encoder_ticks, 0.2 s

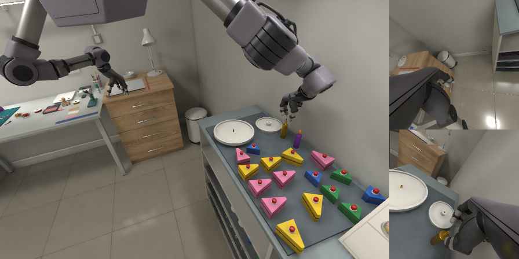R joints -12 50 72 93 -49 -71, 338 -552 134, 0 0 -100, 81 58 0, 32, tips 15 23 124, 23 70 125, 5 70 125, -11 40 66, -27 38 60. L joints -46 13 135 6 -72 6, 167 304 212, -33 4 -94, -94 5 34, 96, tips 15 12 123, 26 -105 124, 5 -106 125, -16 -106 122, -40 -102 103. Torso joints 718. Base. Camera -447 -565 604, 68 44 -58, 47 -88 -11
1914,2620,2872,3105,1496,1238,32,15,23,124,23,70,125,5,70,125,-11,40,66,-27,38,60,1526,2192,3588,2113,1233,2114,96,15,12,123,26,-105,124,5,-106,125,-16,-106,122,-40,-102,103,718,0,0,2048

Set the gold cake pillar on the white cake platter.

1958,2582,2805,3091,1477,1189,32,15,23,124,23,70,126,5,71,125,-11,40,66,-27,38,60,1526,2191,3588,2113,1233,2113,96,15,12,123,26,-105,124,5,-106,125,-16,-106,122,-40,-102,103,718,0,0,2048
